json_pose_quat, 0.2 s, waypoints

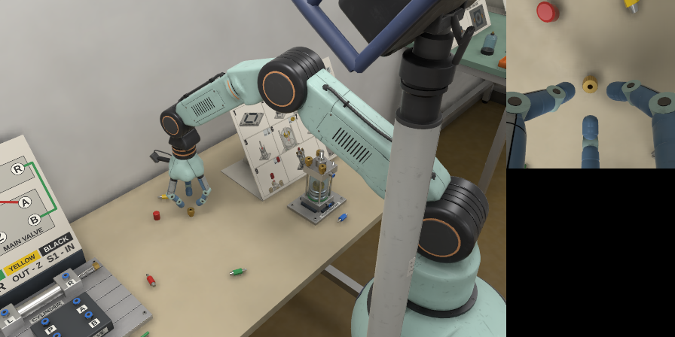R 586 200 62, 0 0 -100, 4 -100 0, 38, tips 0 -27 147, 23 14 146, -23 13 147. Base. Camera -307 653 916, 64 -47 -61, -60 -80 0
{"arm": {"position": [0.586, 0.200, 0.062], "rotation": [0.001, -1.000, -0.022, -0.001], "gripper": 0.038, "thumb": [0.000, -0.027, 0.147], "index": [0.023, 0.014, 0.146], "middle": [-0.023, 0.013, 0.147]}, "base": [0.000, 0.000, 0.000]}

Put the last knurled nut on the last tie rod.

{"arm": {"position": [0.586, 0.200, 0.059], "rotation": [0.001, -0.999, -0.042, -0.001], "gripper": 0.037, "index": [0.023, 0.013, 0.147], "middle": [-0.024, 0.013, 0.146]}}
